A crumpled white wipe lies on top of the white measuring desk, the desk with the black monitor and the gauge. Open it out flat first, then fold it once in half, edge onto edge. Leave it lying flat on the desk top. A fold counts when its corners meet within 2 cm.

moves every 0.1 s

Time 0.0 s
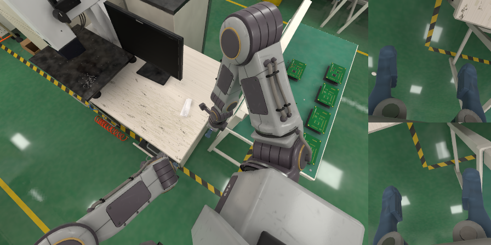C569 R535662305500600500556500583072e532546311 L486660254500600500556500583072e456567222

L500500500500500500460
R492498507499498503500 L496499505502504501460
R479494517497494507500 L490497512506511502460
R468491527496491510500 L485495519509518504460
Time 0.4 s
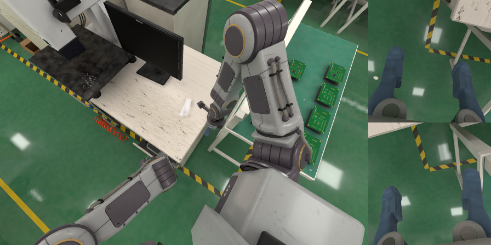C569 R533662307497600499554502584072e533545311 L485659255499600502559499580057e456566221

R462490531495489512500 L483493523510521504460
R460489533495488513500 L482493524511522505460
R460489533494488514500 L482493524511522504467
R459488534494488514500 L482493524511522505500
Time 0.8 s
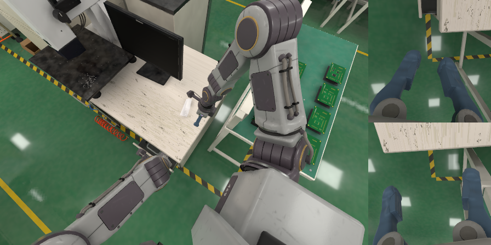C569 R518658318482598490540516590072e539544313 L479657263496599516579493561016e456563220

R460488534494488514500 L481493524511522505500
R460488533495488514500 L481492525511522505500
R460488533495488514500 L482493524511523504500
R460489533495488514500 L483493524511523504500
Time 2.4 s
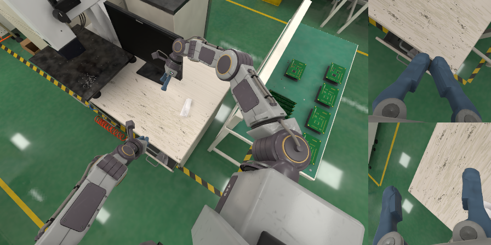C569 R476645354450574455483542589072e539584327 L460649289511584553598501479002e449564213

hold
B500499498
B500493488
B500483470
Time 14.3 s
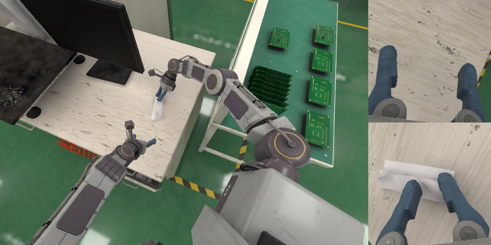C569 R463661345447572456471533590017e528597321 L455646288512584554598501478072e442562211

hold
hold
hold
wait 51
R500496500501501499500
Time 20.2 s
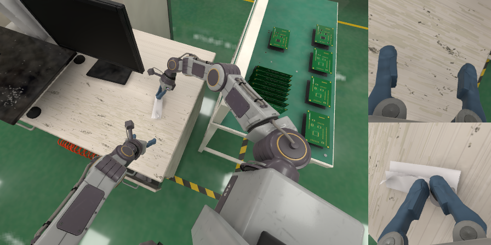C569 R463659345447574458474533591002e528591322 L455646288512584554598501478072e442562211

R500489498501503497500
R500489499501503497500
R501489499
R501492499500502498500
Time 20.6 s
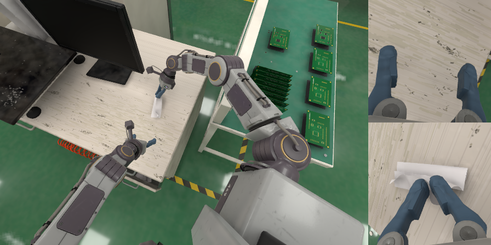C569 R463655345448576461478532592002e528584323 L455646288512584554598501478072e442562211

hold
hold
hold
hold
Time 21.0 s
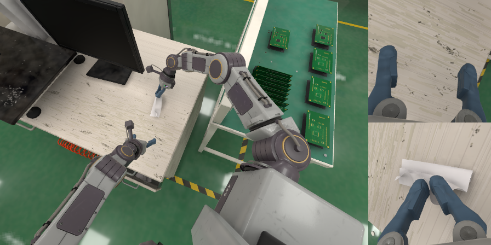C569 R463654345449577461479533592002e528582323 L455646288512584554598501478072e442562211

R499493496501501498500 L500498500
R499485493501503495500 L500496500
R498479490502504494500 L500495499501500500500
R499477489502505493500 L500495499
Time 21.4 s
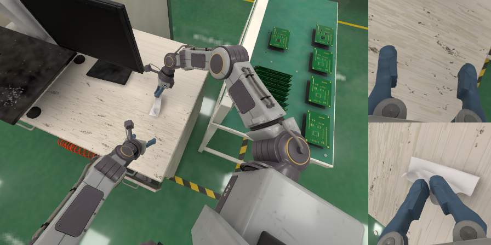C569 R463649342451579464484532593002e527576322 L455645287512583554598501478072e442561211

R499477488502506492500 L500495499
R499476487501506492500 L500495499
R499476485501506492500 L500494500
R498475483502506492500 L500494499501500499500
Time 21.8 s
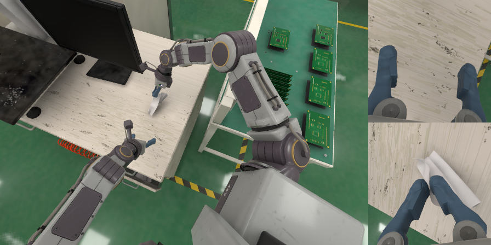C569 R462642338456584468493532595002e526564319 L455643287512583554597501478072e442560210

R498475481502506491500 L500494499
R498475481502506491500 L500495499
R498475480502506491500 L500495499
R499476480502506491500 L500495499
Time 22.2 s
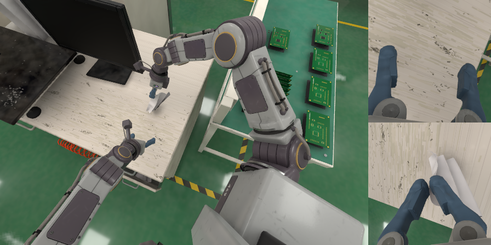C569 R462633332462589474503530595002e525552313 L455642287512583555597500478072e442559209

R498478478501505492500 L500495499501500500500
R498479477501505492500 L500495499
R497479476501505492500 L500495500
R498480477502505493500 L500495500
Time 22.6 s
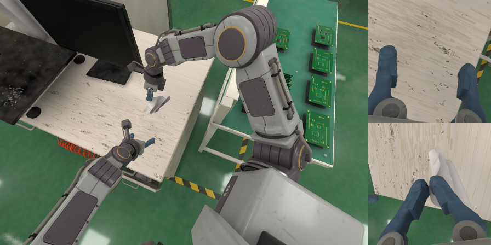C569 R461626324469592477512528595002e523544306 L455640287512582556597500478072e441558208

R498486483501504495500 L500496500
R499492491
hold
hold
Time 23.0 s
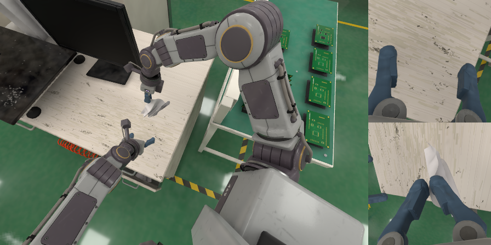C569 R460624321471593479515527595002e523541302 L455639287512582556597500478072e441557208

hold
hold
hold
hold
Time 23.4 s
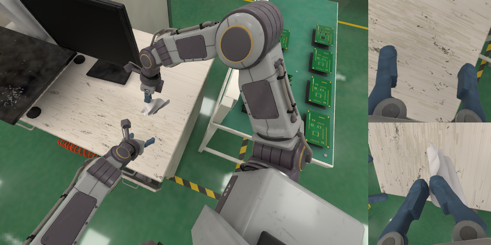C569 R460624321471593478515527595002e523541302 L455639287512582556598500478072e441557208

hold
hold
hold
hold
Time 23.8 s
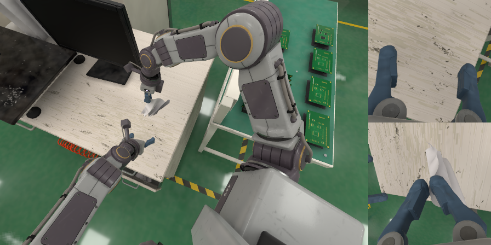C569 R460624321471593478515527595002e523541303 L455639287512582556598500478072e441557208

hold
hold
hold
R500500499498507499500
R500501499496514497500
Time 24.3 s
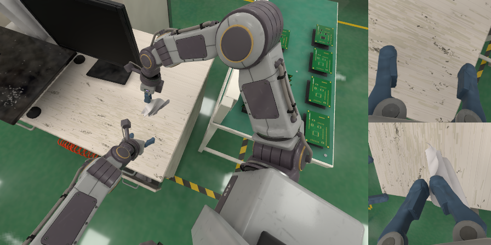C569 R460624321471593478519528594002e523541303 L455639287512582556598500478072e441557208

R501501499495520496500
R501501499495522496500
R501501499495523496500
R501501499494523496500
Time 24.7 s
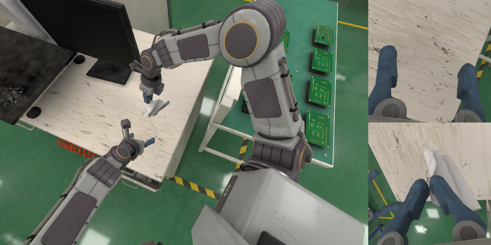C569 R461624320470593480542532585002e525540303 L455639287512582556597500478072e441557208

R501501499494523496500
R501501499494523496500
R501501499494522496500
R500501500494522496500
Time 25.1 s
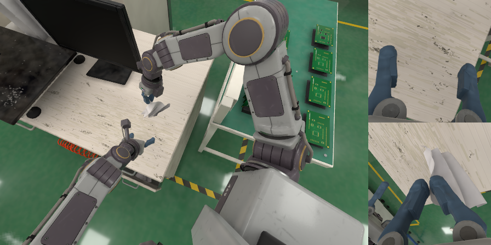C569 R461624320469593481564535569002e526540304 L455639287512582556597500478072e441557208

R500501500495522496500
R501501500495523495500
R501501499494523495500
R501501499494523496500
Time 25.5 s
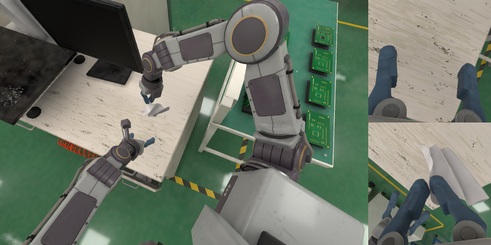C569 R461625320469594483581535547002e527540305 L455639287512582556597500478072e441557208

R501501499494523496500
R501501499495523496500
R501501499495523496500
R501501499494523496500
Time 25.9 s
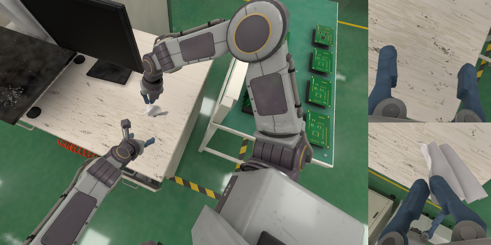C569 R462625320469594486592533522002e528541306 L455639287512582556597500478072e441557208

R501501499494522496500
R501501499494522496500
R501501499494522496500
R501501499494523496500
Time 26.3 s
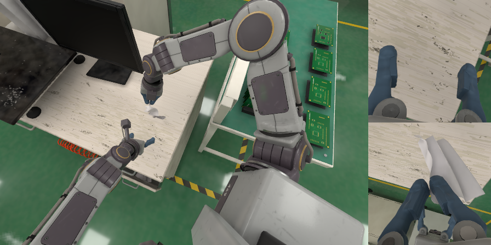C569 R462625319470594487595530496002e529541306 L455639287512582556598500478072e441557208

R501501500495523495500
R501501499495522496500
R500501499496515497500
hold
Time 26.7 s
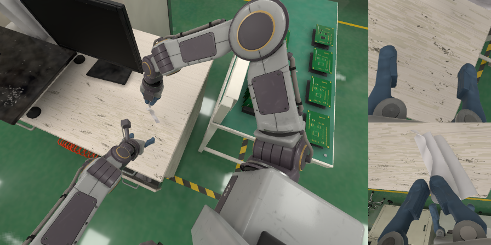C569 R462626319471595488593525473002e529542307 L455639287512582556598500478072e442557208

R500500500499503499500
hold
hold
hold
